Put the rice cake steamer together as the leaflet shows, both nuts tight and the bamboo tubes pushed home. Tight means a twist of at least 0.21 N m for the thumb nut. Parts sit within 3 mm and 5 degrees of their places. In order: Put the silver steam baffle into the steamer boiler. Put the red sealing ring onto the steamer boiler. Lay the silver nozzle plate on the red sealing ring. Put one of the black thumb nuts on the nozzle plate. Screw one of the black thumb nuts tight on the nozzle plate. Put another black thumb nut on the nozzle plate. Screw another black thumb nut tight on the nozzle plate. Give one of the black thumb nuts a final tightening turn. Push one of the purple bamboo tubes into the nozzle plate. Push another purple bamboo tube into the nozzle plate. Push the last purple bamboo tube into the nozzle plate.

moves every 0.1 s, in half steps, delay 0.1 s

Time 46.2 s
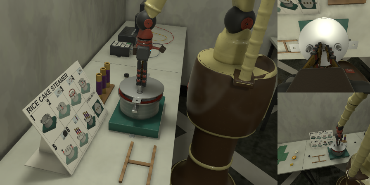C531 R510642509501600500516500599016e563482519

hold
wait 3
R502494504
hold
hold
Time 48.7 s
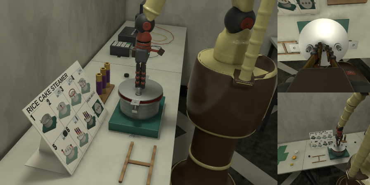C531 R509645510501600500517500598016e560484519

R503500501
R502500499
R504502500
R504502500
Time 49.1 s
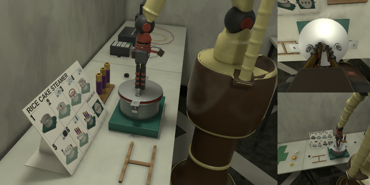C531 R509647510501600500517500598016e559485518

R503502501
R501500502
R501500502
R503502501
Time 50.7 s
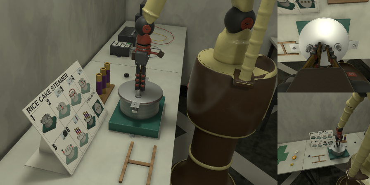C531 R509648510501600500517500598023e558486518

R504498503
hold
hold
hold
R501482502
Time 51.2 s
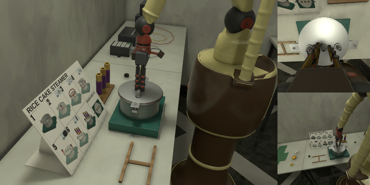C531 R509648510501600500517500598031e558486518

R500466500
R500444500
R502434504500500500519
R498430517
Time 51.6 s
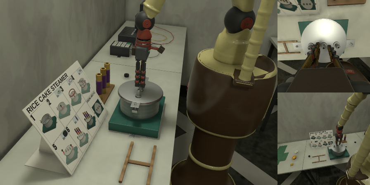C531 R509641510500600500517500598031e562483519

R496440539
R490460565
R486480583
R485492597
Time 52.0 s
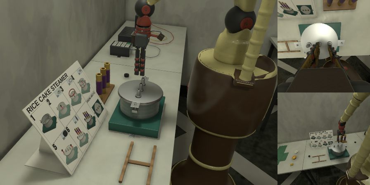C531 R507630519500600500517500598037e570477524

R487496605
R489498606
R490500603
R487502602
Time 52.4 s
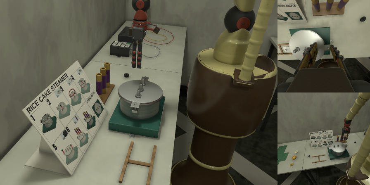C531 R504630542501600499517501598050e568478534

R486504603
R483502603
R485500602503500501500
R485496602
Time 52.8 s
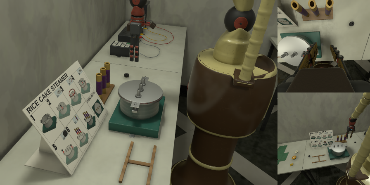C531 R500631562501600499517501598050e565480544

R487494602
R487498605
R485506606
R482518601
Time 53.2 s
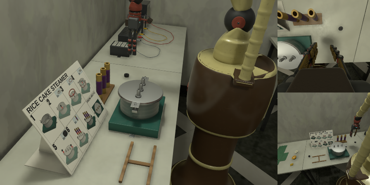C531 R498631580500600499517501598050e563482551

R482532592503500501500
R482546585
R485554581
R483560578
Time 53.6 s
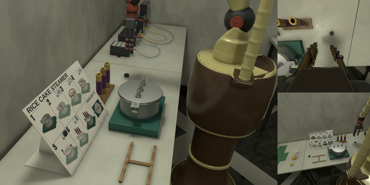C531 R493640601501600499517501598050e555492565

R479566571
R481576553
R487584534
R495584516
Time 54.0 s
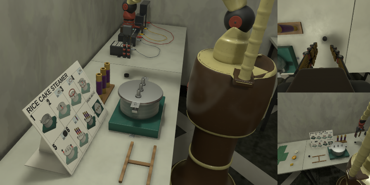C531 R490653612501600499517501598050e549502573

R498576505
R502564499
R503552496
R501538497
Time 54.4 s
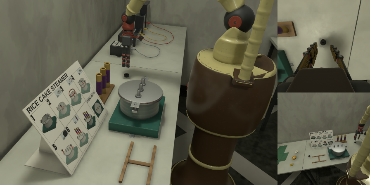C531 R489669614501600500517500598050e542515579

R503526496
R501512497
hold
hold
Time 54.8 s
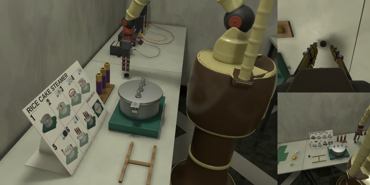C531 R489673614500600500517500598050e541517579

hold
hold
hold
R502498495
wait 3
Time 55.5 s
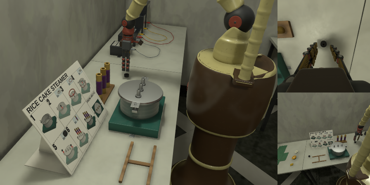C531 R489673613500600500517500598050e540517579

R504504498500500500494
R504512498
R505524497
R502528499501500502504
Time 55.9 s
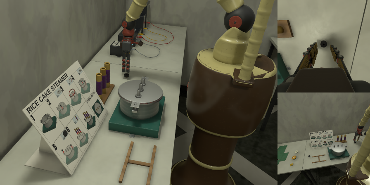C531 R490675613500600500517500598048e540518579

R501532497
R501530497501500502514
R503528496
R504524498
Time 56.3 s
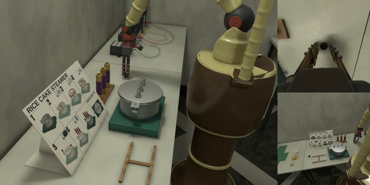C531 R490682613500600500517500598044e538523581

R504516498
R503508496500500500503
R503502496500500500495
R503500496
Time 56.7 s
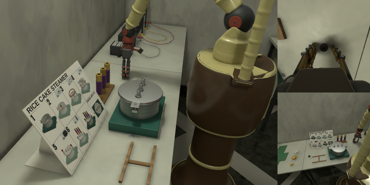C531 R490686613500600500517500598058e537526581

hold
R502498499500500500460
R502498499500500500460
R502496499500500500460
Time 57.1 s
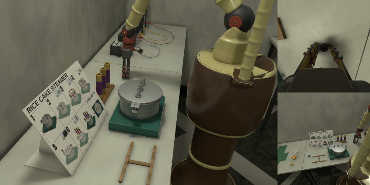C531 R490686613500600500517500598043e537527581

R502496499500500500462
hold
hold
R501496497
